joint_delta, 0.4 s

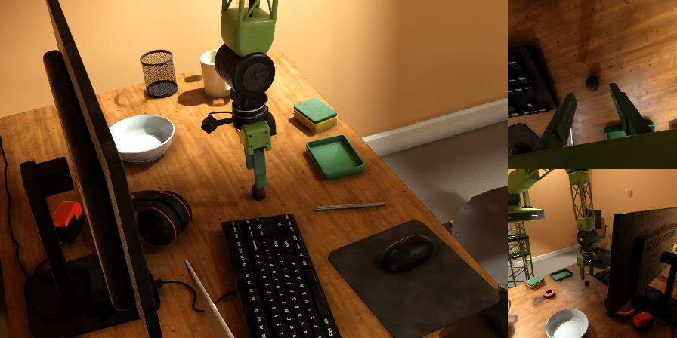R joints -6 65 104 0 11 11, 832 82 55, 0 0 -100, -10 -100 0, 56. Torso joints 861. Base. Camera 1199 1257 930, -24 -78 -57, -93 35 -9

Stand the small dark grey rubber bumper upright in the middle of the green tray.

R500515493500492500500
